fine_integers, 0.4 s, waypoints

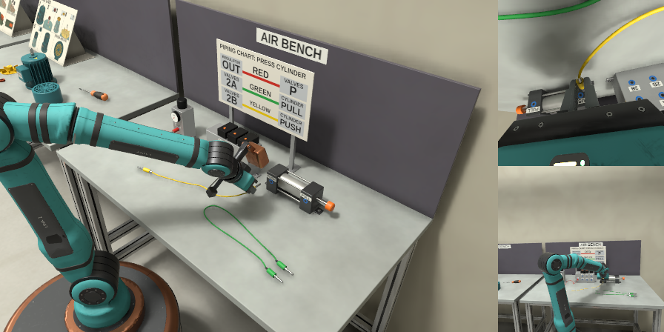R 558 -141 57, 57 12 -81, -21 98 0, 13. Camera -26 -980 893, 46 66 -59, 83 -56 1
55782,-14137,5685,-2634,25069,888,1255

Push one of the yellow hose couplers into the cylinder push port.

57079,-14252,5359,-2683,25051,892,0
